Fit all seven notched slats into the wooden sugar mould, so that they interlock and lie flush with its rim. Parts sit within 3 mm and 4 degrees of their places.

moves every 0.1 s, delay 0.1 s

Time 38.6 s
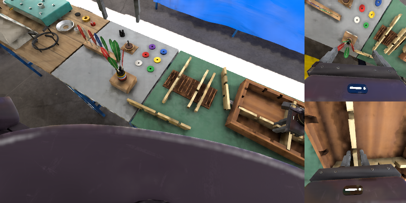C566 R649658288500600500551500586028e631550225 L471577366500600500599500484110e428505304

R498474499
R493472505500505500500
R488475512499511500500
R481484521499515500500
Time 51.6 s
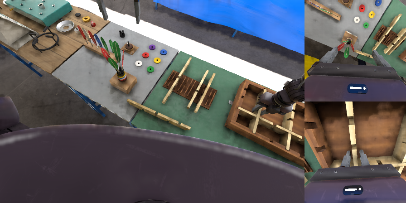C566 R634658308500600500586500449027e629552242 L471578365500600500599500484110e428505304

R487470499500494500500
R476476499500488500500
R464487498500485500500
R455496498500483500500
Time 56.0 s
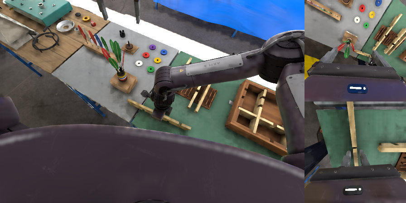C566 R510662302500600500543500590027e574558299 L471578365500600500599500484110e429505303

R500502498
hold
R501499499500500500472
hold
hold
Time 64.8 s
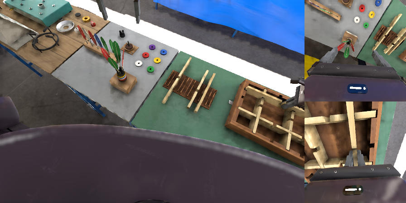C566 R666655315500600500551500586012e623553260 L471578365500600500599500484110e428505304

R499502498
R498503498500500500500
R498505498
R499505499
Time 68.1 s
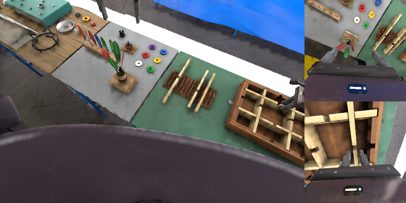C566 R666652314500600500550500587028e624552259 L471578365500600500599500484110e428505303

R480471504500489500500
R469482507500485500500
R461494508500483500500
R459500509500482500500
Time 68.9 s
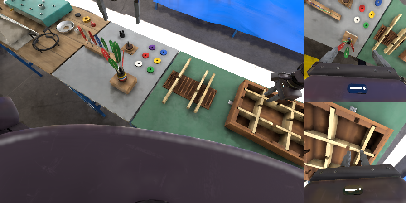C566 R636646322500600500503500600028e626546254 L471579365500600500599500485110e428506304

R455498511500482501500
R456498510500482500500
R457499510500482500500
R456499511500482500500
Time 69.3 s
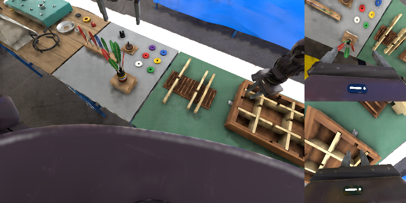C566 R617646327500600500475500597028e624545260 L471579365500600500599500484110e428505304

R456498511500483500500e488496522
R457498512500482500500e485494525
R458497513500482500500
R457498511500483500500
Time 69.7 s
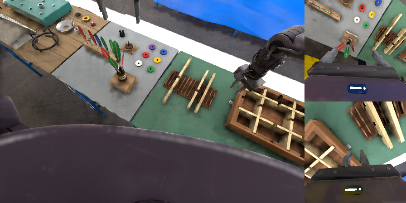C566 R598644333500600500449500586028e618542269 L471578365500600500599500484110e428505303

R457500509500483500500
R459500509500482500500
R460500509500482500500
R461499510500483501500
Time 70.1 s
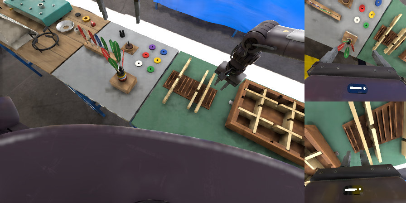C566 R580644337501600500428501569028e611542278 L471578365500600500599500484110e428505303

R462499511500483501500e476498523
R467503509501486500500
R474508507501490500500
R484510504500494500500
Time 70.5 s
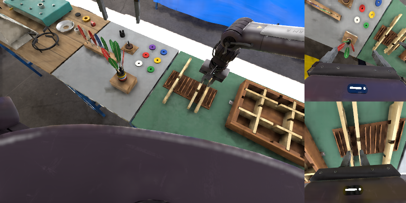C566 R565646342500600500415500552028e602542286 L471578365500600500599500484110e429505303

R494509501
R498506499
hold
hold
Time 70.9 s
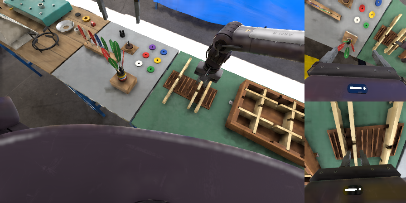C566 R563649342500600500414500551028e600544288 L471578365500600500599500484110e428505303

hold
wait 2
R501499499
R502499499
hold
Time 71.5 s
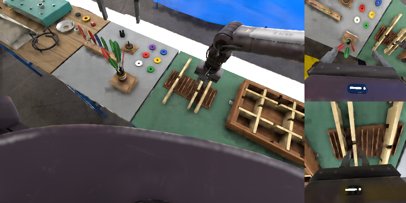C566 R564649342500600500414500551028e600544288 L471578365500600500599500484110e428505303

hold
hold
R500503499
R501508499
R500513499
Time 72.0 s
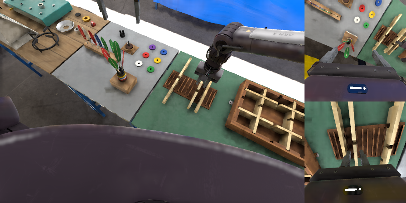C566 R564651343500600500414500551028e600545288 L471578365500600500599500484110e428505303

R500517499
R501519499
R501518498
R500514498
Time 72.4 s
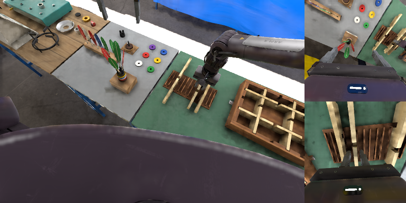C566 R564659342500600500414500551028e598549289 L471578365500600500599500484110e428505303

R499509499
R500504499
hold
hold
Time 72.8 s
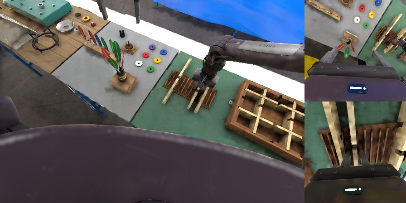C566 R564662342500600500414500551028e598551289 L471578365500600500599500484110e428505303

R500499499500500500472
hold
hold
hold
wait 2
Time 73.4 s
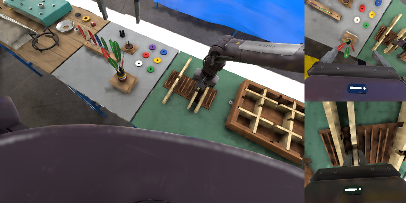C566 R564662342500600500414500551012e598551289 L471578365500600500599500484110e428505303

hold
hold
R500492499
R500484499
R499475500
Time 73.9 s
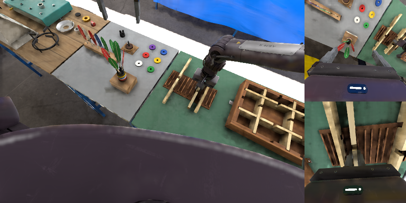C566 R564660342500600500414500551011e599549289 L471578365500600500599500484110e428505303

R498468500e501483499
R499471499e501483499
R499478499
R499488499
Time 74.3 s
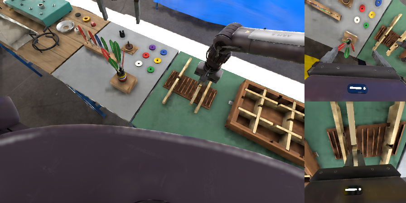C566 R564649343500600500414500551011e600543288 L471578365500600500599500484110e428505303

hold
hold
hold
R502497497500504500500
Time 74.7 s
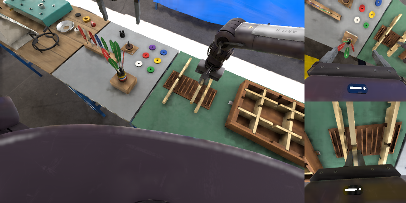C566 R564647343500600500414500551011e600543287 L471579365500600500599500484110e428505303

R505494495500509500500
R509491494500514500500
R513490492500517500500
R517492489500518500500
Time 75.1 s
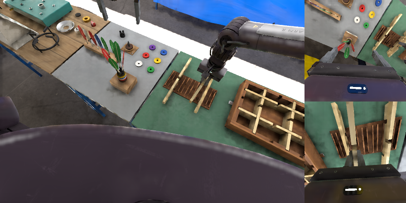C566 R567644341500600500423500564011e604542284 L471579365500600500599500484110e428505303

R521494488500519500500
R523496487500519500500
R524498486500518500500
R524499486500518500500
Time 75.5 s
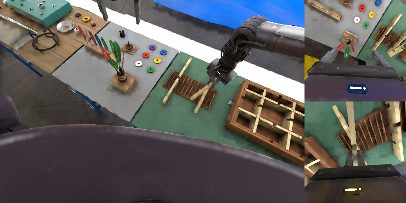C566 R577642336500600500445500584011e612543277 L471579365500600500599500484110e428505303

R523499485500519500500
R523498485500519500500e511500485
R523498485500518500500
R524498485500518499500
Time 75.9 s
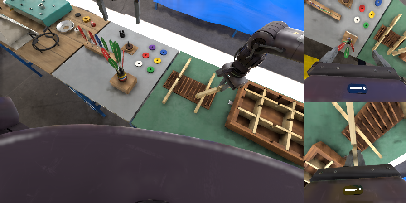C566 R587642330500600500471500596011e619543268 L471578365500600500599500484110e428505303

R524499485500518499500
R524500486500518500500
R524500487500518500500
R523500487500519500500
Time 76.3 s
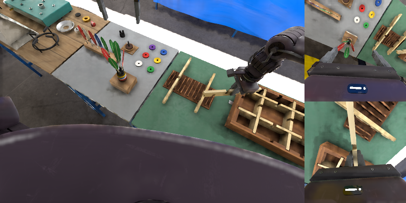C566 R599642325500600500500500600011e624544259 L471578365500600500599500484110e428505304

R523500486500519500500
R523499485500518500500
R523498485500518500500
R523499486500518500500
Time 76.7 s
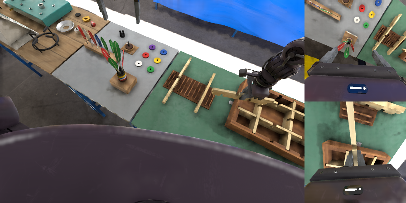C566 R609642319500600500528500596011e627546251 L471578365500600500599500484110e428505304

R523501487500518499500
R522499487500519499500
R521497487500519500500
R521496486500518500500e502499489
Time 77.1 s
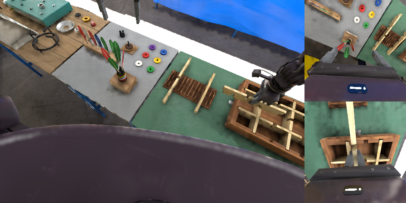C566 R620642314500600500555500584011e629547244 L471578365500600500599500484110e428505304

R522497485500518500500e501498489
R523498485500518500500
R523499486500518500500
R523499488500519500500
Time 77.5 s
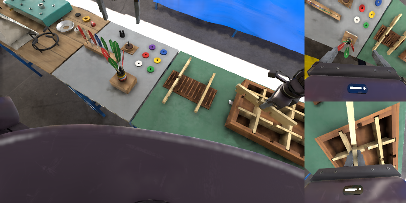C566 R631641308500600500576500565011e630547237 L471578365500600500599500484110e428505304

R523500488500519500500
R522500487500518499500
R522499486500518499500
R522498486500518500500
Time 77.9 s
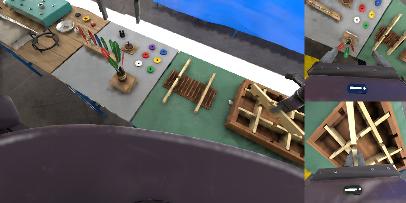C566 R641642302500600500592500540011e631548232 L471578365500600500599500484110e428505304

R522498486500519500500
R522498487500519500500
R523497487500518500500
R523497487500518499500
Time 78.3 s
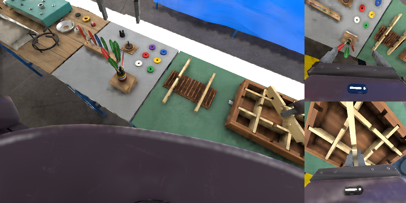C566 R652642297499600500599501512011e631549230 L471578366500600500599500484110e428505304

R522498487500518499500
R521498486500518500500
R521497485500518500500
R522497485500519500500
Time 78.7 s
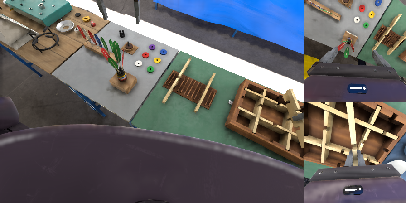C566 R663641291500600500599500484011e631549228 L471578366500600500599500484110e428505304

R522499485500518500500
R521501486500516499500
R519503488500515499500
R515508490500511500500
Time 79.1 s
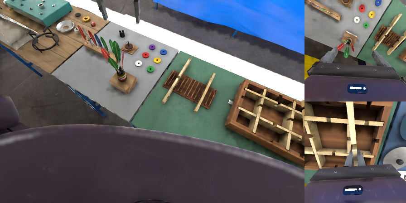C566 R673642285500600500591500458011e631550229 L471578366500600500599500484110e428505304

R510511493500507500500
R505509496500504499500
R501505498
R499502498
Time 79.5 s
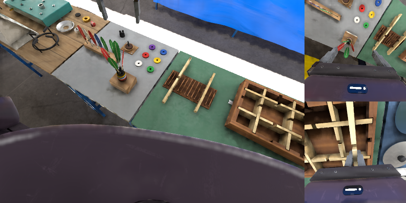C566 R677647283500600500586500449011e631550231 L471578366500600500599500484110e428505304

hold
hold
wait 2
R498498499
R497497499
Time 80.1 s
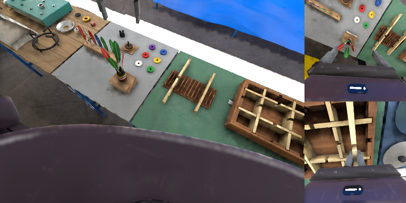C566 R677647283500600500586500449011e631550231 L471578366500600500599500484110e428505304

hold
hold
hold
R499500499
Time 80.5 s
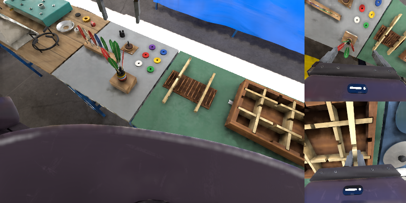C566 R677647283500600500586500449011e631550231 L471578366500600500599500484110e428505304

R499502499
R499504499
R498504499
R498504499
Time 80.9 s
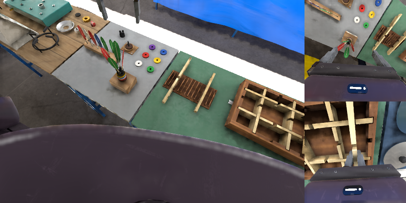C566 R677649283500600500586500449011e631551231 L471578366500600500599500484110e428505304

R498504499
R499503499
R499503499
R499503499e500498508
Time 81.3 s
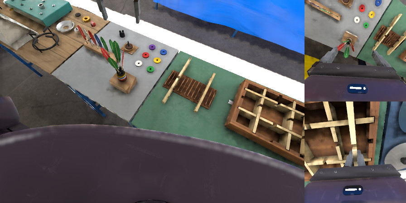C566 R677651283500600500586500449011e631551232 L471578366500600500599500484110e428505304

R499503499
R499502500
R498504498
R498502499
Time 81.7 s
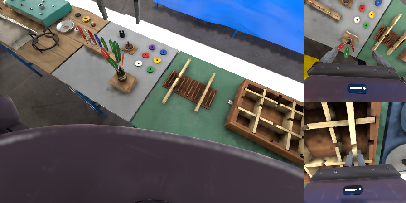C566 R677654283500600500586500449011e630551234 L471578366500600500599500484110e428505304

hold
R499499499
hold
hold
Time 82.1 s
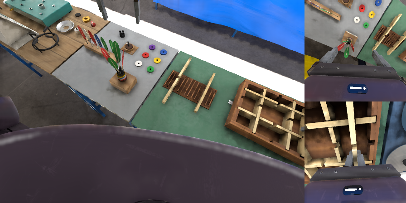C566 R677654283500600500586500449011e630551234 L471578366500600500599500484110e428505304

hold
R499501499
R499503499
R499503499
R499502499
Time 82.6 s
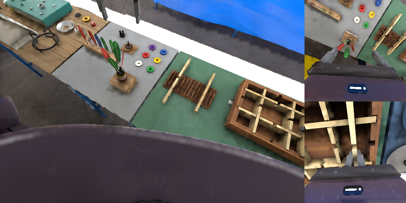C566 R677656283500600500586500449011e630552235 L471578366500600500599500484110e428505304

R499502499
R500503499
R500503499
R500503499
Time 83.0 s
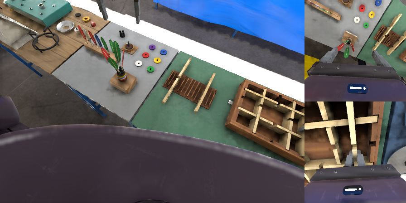C566 R677657283500600500586500449011e630552236 L471578366500600500599500484110e428505304

R500503498
R499502498
R499503498
R499503498
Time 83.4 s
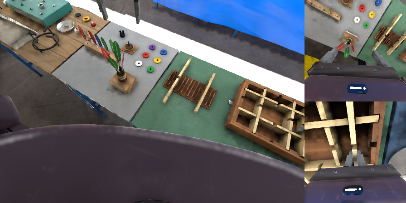C566 R677659283500600500586500449011e630553236 L471578366500600500599500484110e428505304

R499502498
R498501498
R498502498
R498502499
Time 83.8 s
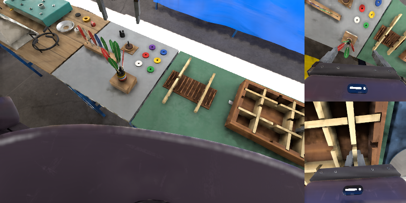C566 R677661283500600500586500449011e630553236 L471578365500600500599500484110e428505304

R499502499
R499503498
R499499499
hold
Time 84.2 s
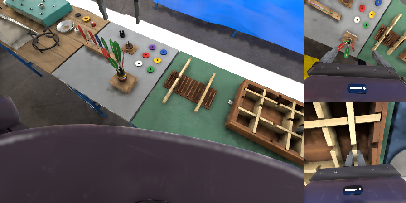C566 R678661283500600500586500449011e630554237 L471578366500600500599500484110e428505304

hold
hold
hold
hold
R498499499500500500516
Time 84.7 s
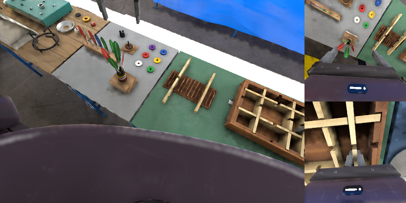C566 R677661283500600500586500449011e630554237 L471578366500600500599500484110e428505304

hold
hold
hold
hold
hold
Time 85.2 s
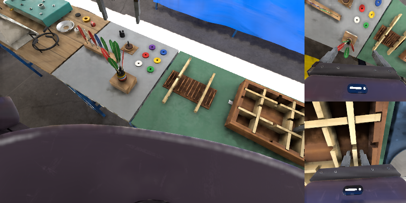C566 R677661283500600500586500449027e630554236 L471578366500600500599500484110e428505304

R499493499
R499485499
R500474498
R498466499
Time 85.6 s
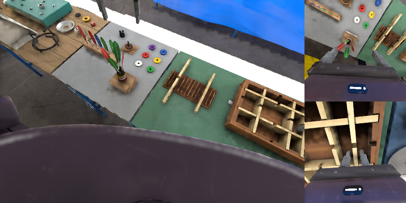C566 R677655283500600500586500449027e630552233 L471578366500600500599500484110e428505304

R484469506
R469477514
R458485520
R452493523
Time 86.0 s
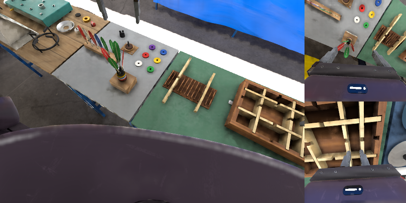C566 R666644289500600500586500449027e631550228 L471578366500600500599500484110e428505304

R451497523
R452499522
R452500522
R451500523e500497519
